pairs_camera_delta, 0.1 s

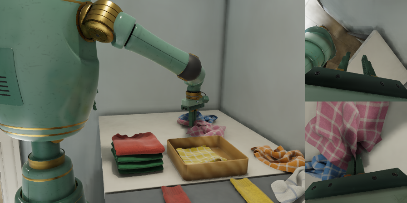R 183 101 1277, 0 97 24, -74 16 -65, 2. L -296 39 1311, 16 86 48, 74 -43 52, 36. Base. Camera 1222, 1 -97 -24

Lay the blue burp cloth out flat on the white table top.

R: position x=+10 y=-11 z=-16 rotation rx=-0.3 ry=-0.6 rz=+0.3 grip=-2 | L: position x=+0 y=+0 z=+0 | base forward=+0 left=+0 turn_left=+0.0
